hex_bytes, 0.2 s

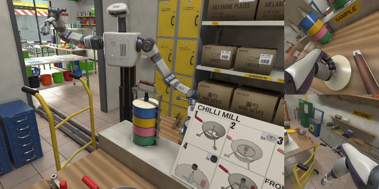R -615 51 1326, 31 91 -28, -27 -20 -94, 96, tips 15 -12 123, 21 106 124, 4 106 125, -13 107 122, -28 104 102. L 327 606 1057, -2 99 -11, 18 11 98, 15, tips 15 -32 124, 21 -60 126, 4 -63 125, -13 -56 122, -28 -58 109. Base. Camera 638, 1 34 94, 100 -2 0

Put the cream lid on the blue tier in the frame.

8008008008008008000008008008008008008008008008008008008008008008008047F6784800800800FFF7FD83181380A7EF80680A800800800800800800800800800800800
